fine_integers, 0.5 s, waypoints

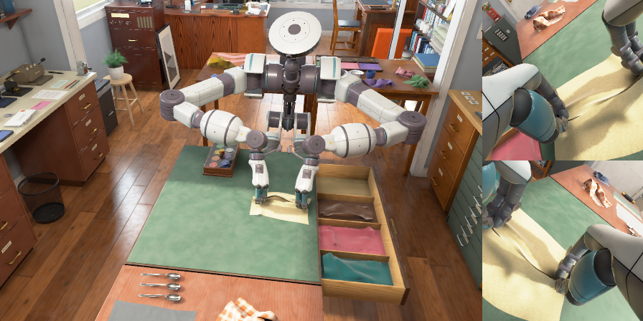R 716 -85 823, 0 0 -100, 99 12 0, 0, tips 24 52 151, 30 71 154, 6 69 153. L 726 83 822, 0 0 -100, -100 10 0, 0, tips 21 -54 150, 28 -70 154, 6 -65 153. Base. Camera 1984 13 1849, -83 -12 -55, -14 99 0
71619,-8492,82274,-20870,-23452,71,0,2353,5192,15068,3015,7064,15408,589,6898,15313,72613,8346,82210,-21076,23235,-16,0,2058,-5443,15016,2762,-7011,15383,595,-6543,15293,0,0,0

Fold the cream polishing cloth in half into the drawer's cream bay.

71641,-8614,84043,-20920,-23515,1,0,2574,8184,13648,2907,4671,14302,655,5888,14810,72575,8331,83883,-21063,23204,-24,0,2552,-8256,13606,2884,-4746,14384,663,-5676,14871,-6,-24,-2
